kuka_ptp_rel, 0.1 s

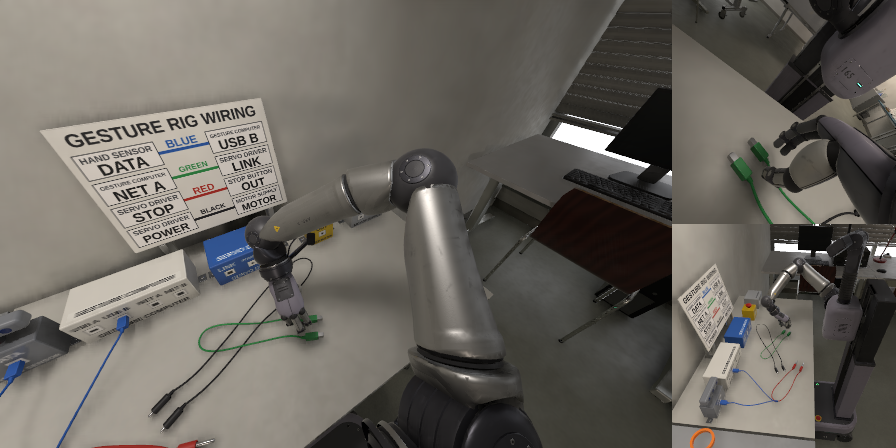R joints 126 29 43 106 148 82 61, 350 -93 73, -2 -14 -99, -98 22 -1, 25, tips 12 20 105, 20 58 105, 5 58 105, -8 34 55. Torso joints 680. Base. Camera 122 -43 558, 62 -37 -69, -51 -86 0

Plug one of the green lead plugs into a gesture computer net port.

PTP_REL {A1 -2.99, A2 1.81, A3 1.77, A4 -0.84, A5 0.21, A6 0.25, A7 1.84}
GRIP(25.2)
SET_torso({t1 0.9})
